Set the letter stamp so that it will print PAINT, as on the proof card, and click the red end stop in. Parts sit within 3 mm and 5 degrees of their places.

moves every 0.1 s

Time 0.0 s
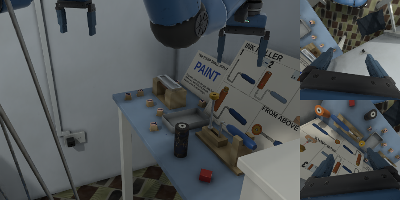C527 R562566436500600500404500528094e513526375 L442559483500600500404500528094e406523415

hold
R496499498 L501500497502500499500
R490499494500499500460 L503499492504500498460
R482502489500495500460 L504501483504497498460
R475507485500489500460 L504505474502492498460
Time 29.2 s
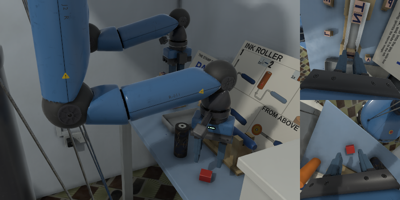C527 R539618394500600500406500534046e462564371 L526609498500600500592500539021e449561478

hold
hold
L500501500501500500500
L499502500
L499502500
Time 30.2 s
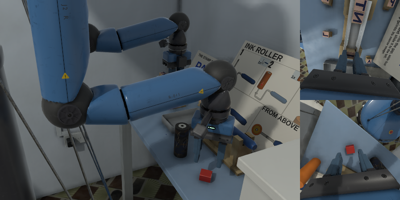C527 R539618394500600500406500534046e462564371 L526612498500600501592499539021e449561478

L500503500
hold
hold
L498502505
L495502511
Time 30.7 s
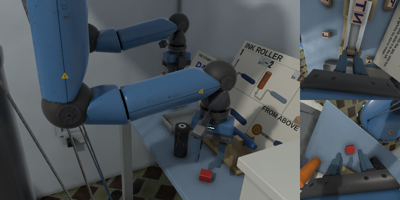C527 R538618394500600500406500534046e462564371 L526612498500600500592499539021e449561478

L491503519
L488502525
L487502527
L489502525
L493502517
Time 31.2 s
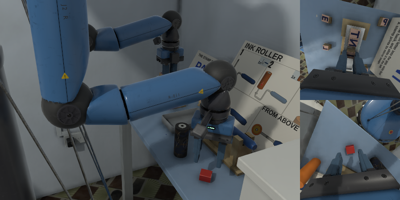C527 R538618394500600500406500534046e462564371 L521612509501600500592499539021e447562480

L496502509
L498502504
hold
hold
L500501501500500501514
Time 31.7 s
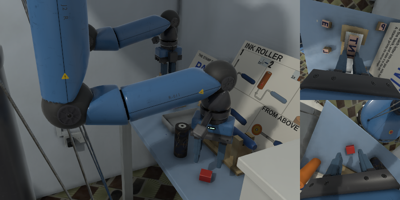C527 R538618394500600500406500534046e462564371 L520612513501600500592499539021e446562481

L500501501500500501511
hold
hold
hold
hold
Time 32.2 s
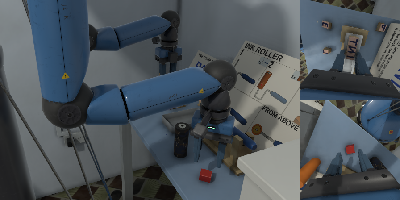C527 R539618394500600500406500534046e462564371 L519613513500600500592500539032e447562481

hold
hold
hold
L501492499500497500500
L503485498500493500506
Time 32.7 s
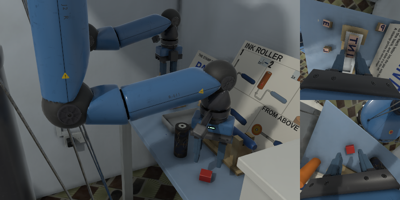C527 R539618394500600500406500534046e462564371 L520610513500600501591500542032e447562481

L510483494499485499500
L517485491499475499500
L524490488499467499500
L528497486498462499500
L530502486497460500500
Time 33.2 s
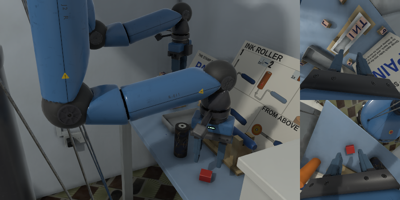C527 R538618394500600500406500534046e462564371 L532605507502600498553500585038e455559482

L530505486497460500500
L530507486497460500500
L530510486497459500500
L529512487497459500500
L526515488497460500500
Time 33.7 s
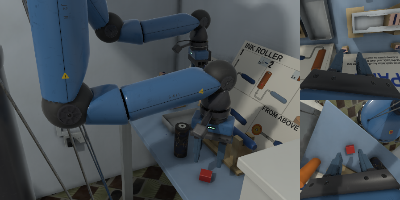C527 R539618394500600500406500534046e462564371 L548611500503600495478506597038e468554483

L520518490497466500500
L514520493498473501500
L508519496498483500500
L504515498499492499500
L501508500
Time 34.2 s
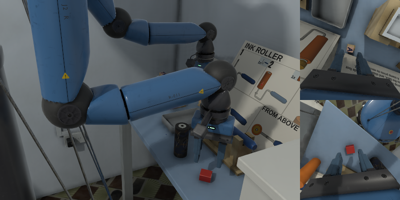C527 R539618394500600500406500534046e462564371 L554621497505600493445508583038e474550483

L500502500
hold
hold
L501505500
L501511500
L501516500
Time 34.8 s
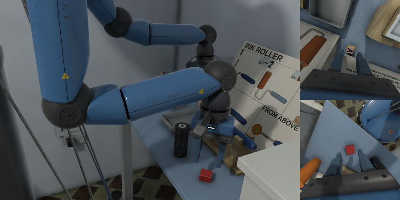C527 R538618394500600500406500534046e462564371 L554624497505600493445508583038e475549483

L502518500
L501514499500501500500
L500509499500501501475
L500504500500500500500
L500501500
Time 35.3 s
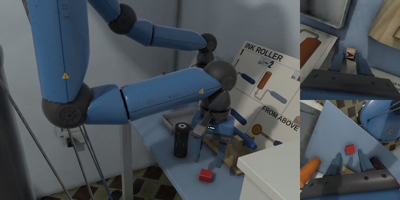C527 R539618394500600500406500534046e462564371 L555630497504600493446508584038e478547484

hold
hold
hold
hold
hold
hold
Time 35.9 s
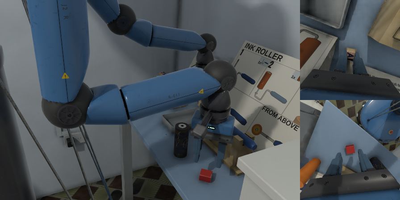C527 R538618394500600500406500534046e462564371 L555630497504600493446508584021e478547484

L500493500500502500500
L499485501501507500500
L498478502502517499500
L496473502502527499500
L493472503503534500500
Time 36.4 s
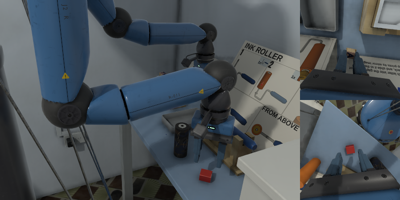C527 R539618394500600500406500534046e462564371 L554619498504600495475506597021e474550483

L490473504503538500500
L485475504503539500500
L481477505503539500500
L476482504502540500500
L473487502502540500500
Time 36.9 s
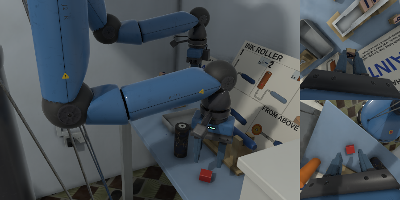C527 R539618394500600500406500534046e462564371 L544607499502600498549501587021e466555482

L470492500502539501500
L469497499502538501500
L471502498502533501500
L475504497501526501500
L482506497501517501500
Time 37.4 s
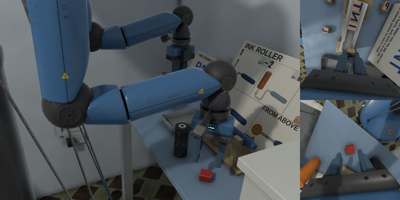C527 R538618394500600500406500534046e462564371 L528607498501600500590499544021e452560479

L488508498501508500500
L494505499500503500500
hold
L500500500
hold
hold
